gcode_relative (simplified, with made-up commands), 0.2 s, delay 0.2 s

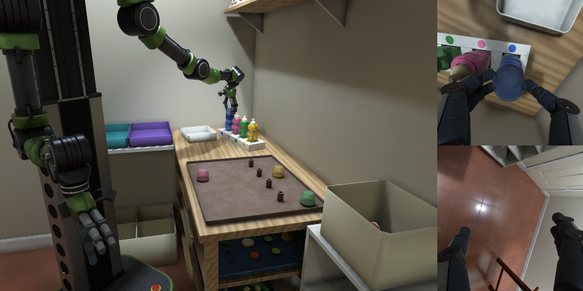R 471 -319 907, 66 -17 -73, 71 -18 68, 126, tips 0 -75 146, 12 74 147, -12 74 147. L 84 913 961, 2 1 -100, -89 46 -1, 44, tips 0 30 145, 12 -31 147, -12 -30 147. Base. Camera 994 -642 1350, -51 80 -32, 84 54 0

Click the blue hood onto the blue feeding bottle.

T2 G91 G1 X0.1 Y-0.1 Z-1.6 A0.0 B0.0 C0.0 S28.7
